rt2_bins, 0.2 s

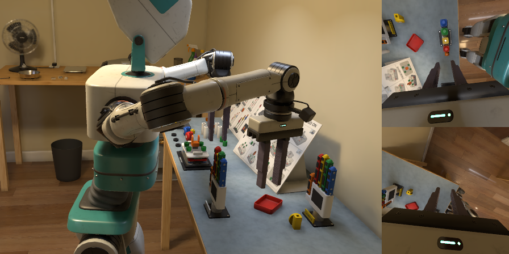R 431 -331 1118, 0 0 -100, -90 -44 0, 36. L 333 58 1086, 1 -1 -100, -98 -21 0, 36. Base. Camera 210 -1227 1553, 2 95 -32, 100 -1 5

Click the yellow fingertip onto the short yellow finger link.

0 128 128 128 128 128 128 184 124 173 118 128 129 131 184 128 128 128
